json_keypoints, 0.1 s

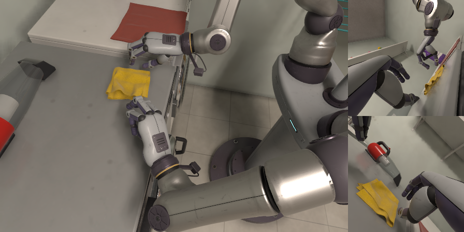R 642 -102 53, 60 -21 -77, 80 6 60, 30, tips 16 28 136, 25 75 138, 6 75 138, -11 31 88. L 654 111 66, 57 -70 -44, 4 56 -83, 40, tips 17 -23 137, 25 -80 138, 6 -80 138, -11 -31 88. Camera 607 453 574, -9 -55 -83, -100 8 5
{"right": {"points": [570.8, -76.6, 146.1, 622.6, -103.2, 38.3, 662.3, -100.2, 68.1], "thumb": [16.1, 28.5, 136.4], "index": [24.6, 74.6, 137.9], "middle": [5.5, 74.9, 137.9], "ring": [-10.9, 31.0, 87.9]}, "left": {"points": [585.8, 194.6, 118.4, 655.3, 128.1, 40.6, 652.7, 94.3, 90.5], "thumb": [16.6, -23.1, 136.9], "index": [25.1, -79.8, 137.9], "middle": [5.5, -80.0, 137.6], "ring": [-10.9, -30.5, 87.8]}}

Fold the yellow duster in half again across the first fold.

{"right": {"points": [583.9, -78.1, 153.7, 624.0, -94.2, 39.0, 666.9, -92.9, 64.7], "thumb": [16.2, 28.2, 136.4], "index": [24.1, 74.7, 137.8], "middle": [5.5, 75.0, 137.9], "ring": [-10.9, 30.4, 87.2]}, "left": {"points": [585.9, 194.6, 118.4, 655.3, 128.1, 40.5, 652.7, 94.2, 90.6], "thumb": [16.6, -22.4, 136.3], "index": [25.0, -79.8, 138.0], "middle": [5.5, -80.0, 137.4], "ring": [-10.9, -30.5, 87.9]}}
